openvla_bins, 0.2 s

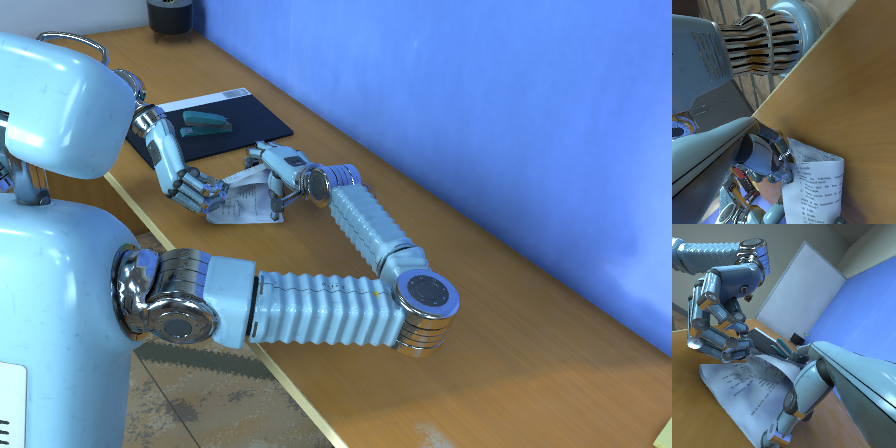R -143 -67 1302, -31 63 71, -44 -76 48, 101, tips 16 29 127, 25 145 127, 6 146 127, -12 146 123, -28 148 107. L -224 -62 1251, 83 12 54, -8 -94 33, 0, tips 15 -79 127, 25 -90 128, 7 -91 128, -11 -90 122, -28 -93 106. Camera 750, 9 -81 -58

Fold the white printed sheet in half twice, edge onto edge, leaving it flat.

129 130 128 127 131 129 188 128 133 127 128 121 128 128 121 128 128 121 128 128 121 128 128 128 128 128 128 128 0 128 128 128 128 128 128 128 128 128 128 128 128 128 128 128
